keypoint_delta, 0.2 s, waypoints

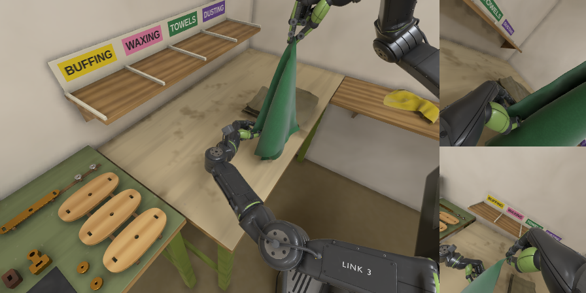R 182 208 558, -31 95 1, -78 -26 57, 0, tips 13 42 125, 21 50 125, 6 45 63, -10 43 56, -22 42 51. L 138 519 571, 93 18 32, 33 0 -94, 10, tips 15 -28 124, 16 -64 126, 6 -43 75, -10 -40 66, -22 -39 59. Base. Camera 664, 0 73 68, 100 0 0

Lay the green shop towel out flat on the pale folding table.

R500500500500500500500500500t503513495i498487494 L500500500498500506502500494t500496500i500506500m500499500
